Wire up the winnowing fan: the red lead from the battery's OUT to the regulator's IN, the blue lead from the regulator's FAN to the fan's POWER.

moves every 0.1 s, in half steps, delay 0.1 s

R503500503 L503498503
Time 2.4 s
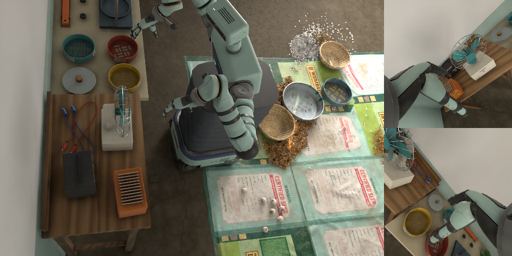C561 R506792509500600500403500476080t513490603i518589604m503589605e537758590 L541777412500600500597500524081t513510603i518411604m503410605e611782386

Lm500501500
R502498501 Li498500500m500516499
Li497500500m500537488
Li496500500m501547468
Li497500500m502536463
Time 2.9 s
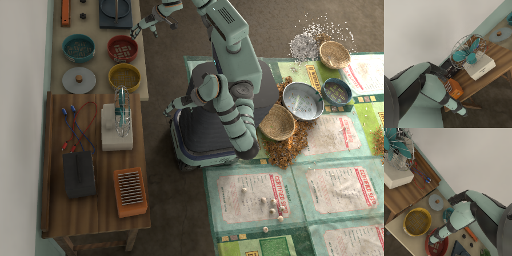C561 R506791509500600500403500476080t513490603i518589604m503589605e537758590 L541777412500600500597500524074t513510603i516411604m503437600e611782386

Li498500500m501517472
hold
Lm500502494
Lm500500496
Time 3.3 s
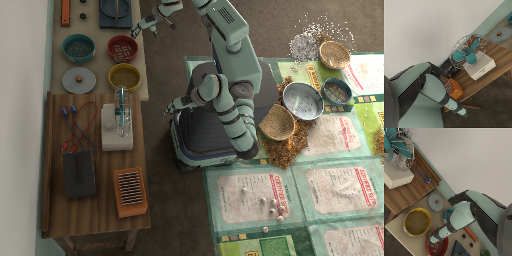C561 R506791509500600500403500476080t513490603i518589604m503589605e537758590 L541777412500600500597500524061t513511603i513411604m505464565e611782386

hold
R506502498495502497500
R511504495489502491500
R516506491483504484500e488514501
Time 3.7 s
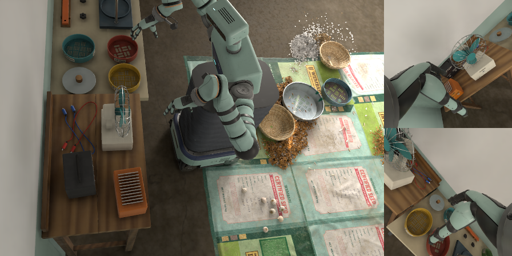C561 R507792508503600496403502477080t513490603i518589604m503589605e536759591 L542777412500600500597500524061t513511603i513411604m505463563e611782386

R521508488476508475500e488516503
R528506482470510469500e485522506
R535502478464514460500e484526511
R539496477457518452500e485526514 L502498501
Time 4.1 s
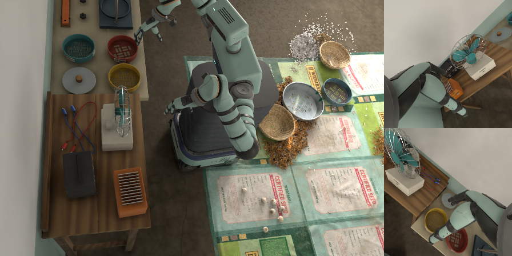C561 R512793504521595478403517482080t513490603i518589604m503590605e536761593 L541777412500600500597500524061t513511603i513411604m505463563e611782386

R542486474453522445500e484530517
R546472472451528435500e485534519
R544460473447532423500e485536521
R535444478447536413500e488536524
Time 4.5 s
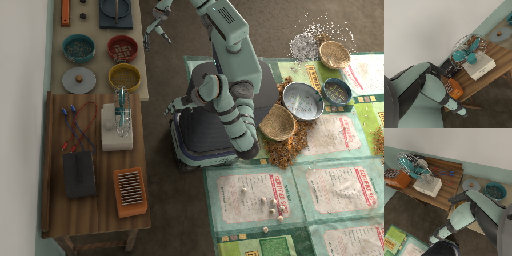C561 R522788497550563441417554487080t513490603i518589604m503590605e534766598 L542777412500600500597500524061t513511603i513411604m505463563e611782386

R527426484446540403500e491538527
R517412493447542392500e491542527
R501404502451540383500e492538525
R488402508453536378500e493534521
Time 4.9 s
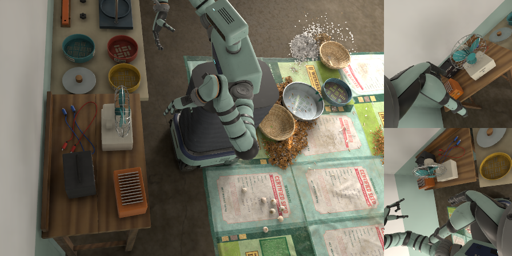C561 R526766492543483411480594472080t513490603i518589604m503590605e534774607 L541777412500600500597500524061t513511603i513411604m505463563e611782386

R476408511457532375500e494530516
R467422509461528374500e494522508
R460440507467524374500e492518502
R451464503472524377500e491512496
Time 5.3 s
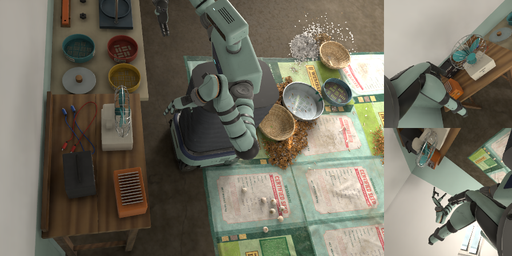C561 R519749494490444418546571446080t513490603i518589604m503590605e535776610 L541777412500600500597500524061t513511603i513411604m505463563e611782386

R438486507475528380500e490510494
R422504518478534384500
R404522535481540387500
R392538559482548393500e502508508
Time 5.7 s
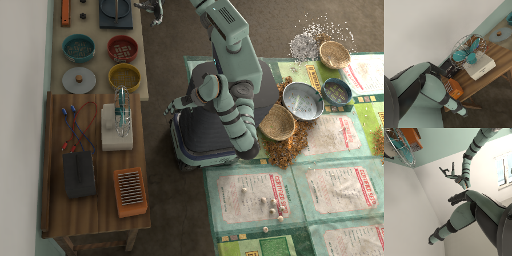C561 R497749499423476441562495422080t513490603i518589604m503590605e537777612 L542777412500600500597500524061t513511603i513411604m505463563e611782386

R389552585485556396500e506510513
R399566607488558399500e509512518
R421572620488558406500e511510518
R449576620491554409500e514508519
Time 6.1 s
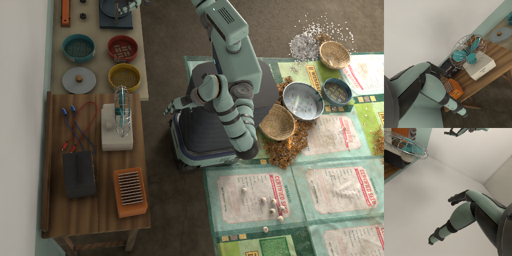C561 R474765522411539477505457410080t513490603i518589604m503590605e541779618 L541777412500600500597500524061t513511603i513411604m505463563e611782386

R474574615493548415500e513506515
R496570605494540421500e512504513
R516564593496534426500e509504510
R531554581498528434500e507506509
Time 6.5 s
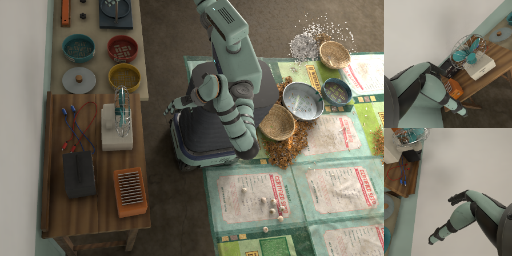C561 R473782545445584497452466419080t513490603i518589604m503590605e547780624 L541777412500600500597500524061t513511603i513411604m505463563e611782386

R538544570500522442500e504506505
R541532559500516448500e501506504
R541524549498510455500
R538516539498508463500
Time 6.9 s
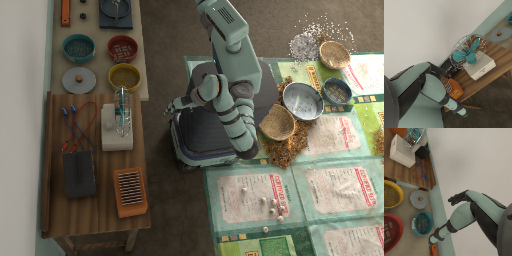C561 R482791559481598500433487427080t513490603i518589604m503590605e551781628 L541777412500600500597500524061t513511603i513411604m505463563e611782386

R534510532500506471500
R525506524500504479500
R518504514500502485500
R510502507500500492500
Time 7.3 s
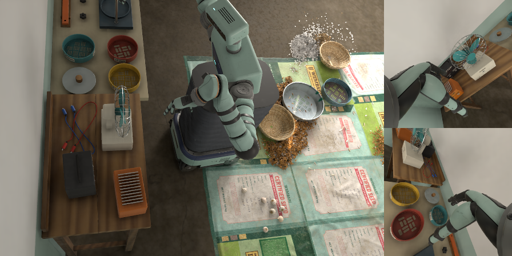C561 R488793564498600500430499429080t513490603i518589604m503590605e553781629 L541777412500600500597500524061t513511603i513411604m505463563e611782386

hold
hold
R504498501
hold
hold
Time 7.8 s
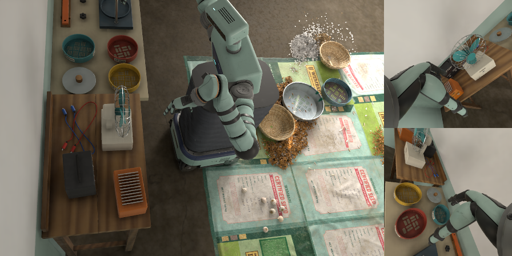C561 R489793564500600500430500429080t513490603i518589604m503590605e553781629 L541777412500600500597500524061t513511603i513411604m505463563e611782386

R506496500
hold
R504498501
hold
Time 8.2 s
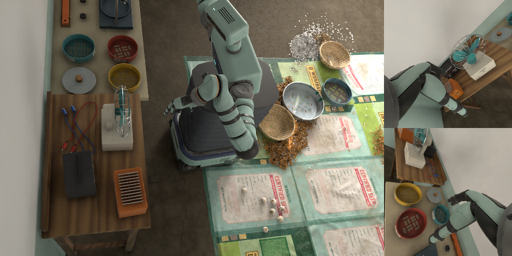C561 R489793564500600500430500429080t513490603i518589604m503590605e553781629 L541777412500600500597500524061t513511603i513411604m505463563e611782386

hold
B501503501
B504515504
R503498497 B509529508
R504496484502500499500 B511538510
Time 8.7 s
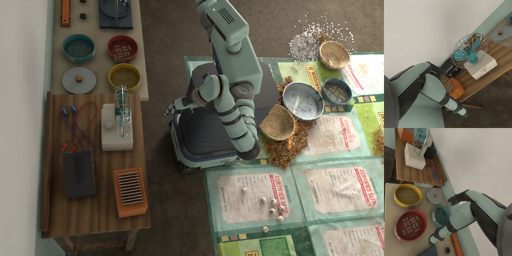C561 R488793561500600499430499428080t513490603i518589604m503590605e553781626 L542776409500600499597500525061t513511603i513411604m505463563e612782382

B511539510
B510534505
B504519502
hold
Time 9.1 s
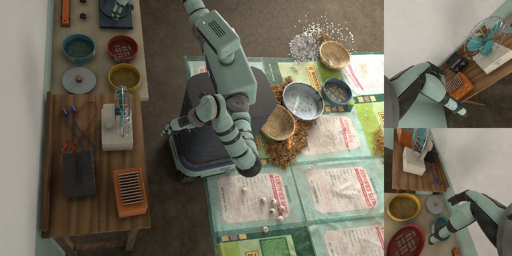C561 R486793538500600501432500427080t513490603i518589604m503590605e550781607 L543777388500600500596500528061t513511603i513411604m505463563e620782364

B499500503
B501497506
B502496505
B502498503
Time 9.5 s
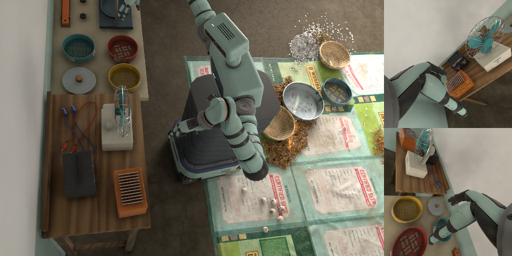C561 R487793539500600500432500426080t513490603i518589604m503590605e551781605 L545776389500600499596500528061t513511603i513411604m505463563e619782363

B501502502
B501505501
B501507501
B501507501
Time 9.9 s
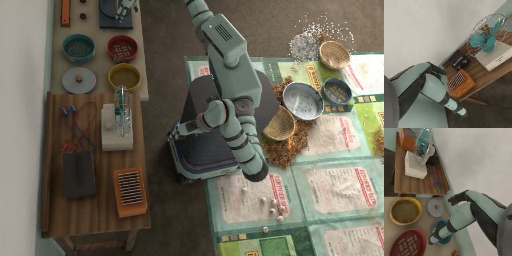C561 R487792536499600500433499426080t513490603i518589604m503590605e549781604 L546776386500600500596501529061t513511603i513411604m505463563e620782362

B502507502
B503508502
B503509502
B503509502
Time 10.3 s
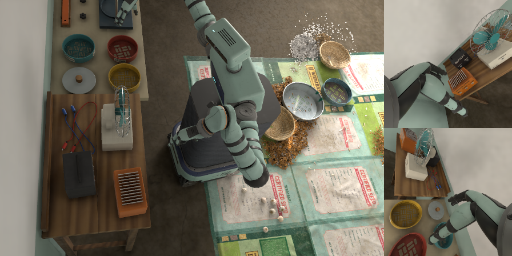C561 R487792530500600500434500425080t513490603i518589604m503590605e547781598 L547777381500600500596500529061t513511603i513411604m505463563e618782358

L499500502 B503510501
B503511501
B504512502
B504511502
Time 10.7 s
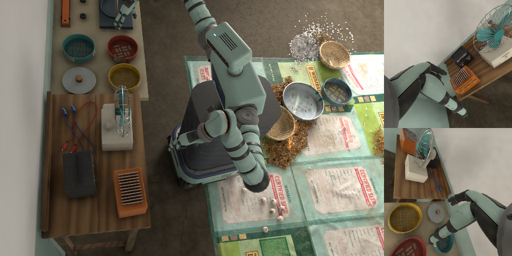C561 R486793525500600500434500425080t513490603i518589604m503590605e546781593 L547777376500600500595500530061t513511603i513411604m505463563e618782353

B503511502
B503511503
B503510503
B503510502
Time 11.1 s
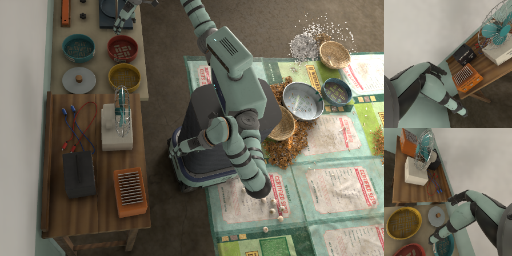C561 R486792519500600500435500424080t513490603i518589604m503590605e546781588 L548777370500600500595500531061t513511603i513411604m505463563e619782348

B503510502
B503509503
B502509503
B502508502
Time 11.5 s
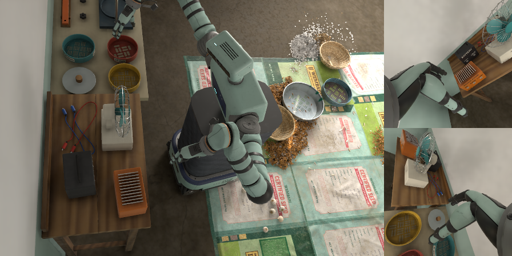C561 R485793513500600500435500424080t513490603i518589604m503590605e545781582 L549777365500600500595500531061t513511603i513411604m505463563e620782344

B502508502
B502508502
B502507502
B502506502
